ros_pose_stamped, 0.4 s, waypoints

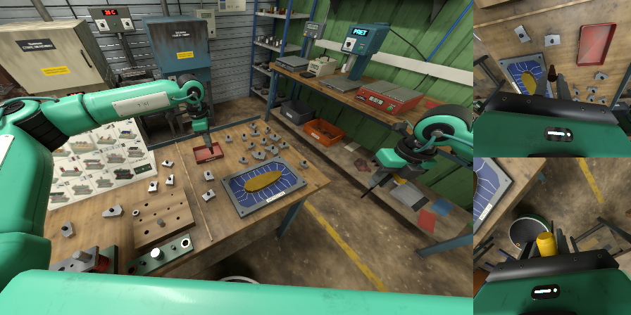R 436 -411 218, 0 0 -100, -2 -100 0, 19. L 605 138 214, 1 -13 -99, 99 17 -1, 19. Base. Head 3 46. Camera 136 3 616, 69 4 -72, 5 -100 0
right_pose: {position: {x: 0.4364, y: -0.4110, z: 0.2177}, orientation: {x: -1.000, y: 0.008, z: -0.001, w: 0.001}}
right_gripper: {position: 0.0186}
left_pose: {position: {x: 0.6049, y: 0.1381, z: 0.2139}, orientation: {x: 0.644, y: 0.763, z: -0.046, w: 0.047}}
left_gripper: {position: 0.0192}
base: {forward: 0.0000, left: 0.0000, turn_left: 0.000}
head: {pan: 0.051, tilt: 0.798}

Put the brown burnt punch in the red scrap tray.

right_pose: {position: {x: 0.4363, y: -0.4119, z: 0.2176}, orientation: {x: -1.000, y: 0.008, z: -0.001, w: 0.001}}
right_gripper: {position: 0.0113}
left_pose: {position: {x: 0.7039, y: 0.1550, z: 0.1484}, orientation: {x: 0.462, y: 0.871, z: -0.082, w: 0.147}}
left_gripper: {position: 0.0157}
base: {forward: 0.0000, left: 0.0001, turn_left: 0.000}
head: {pan: 0.053, tilt: 0.798}
